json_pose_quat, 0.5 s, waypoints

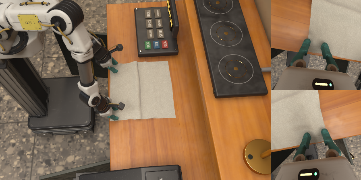R 428 -392 922, 42 -1 -91, -1 -100 0, 30. L 434 -154 922, 42 0 -91, -1 -100 0, 30. Camera 492 -832 2013, 3 45 -89, 100 -7 0
{"right": {"position": [0.428, -0.392, 0.922], "rotation": [0.003, 0.977, -0.006, 0.215], "gripper": 0.030}, "left": {"position": [0.434, -0.154, 0.922], "rotation": [0.000, -0.976, 0.006, -0.217], "gripper": 0.030}}

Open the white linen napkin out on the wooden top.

{"right": {"position": [0.418, -0.392, 0.914], "rotation": [0.003, 0.976, -0.006, 0.215]}, "left": {"position": [0.424, -0.153, 0.914], "rotation": [-0.001, -0.976, 0.007, -0.217]}}
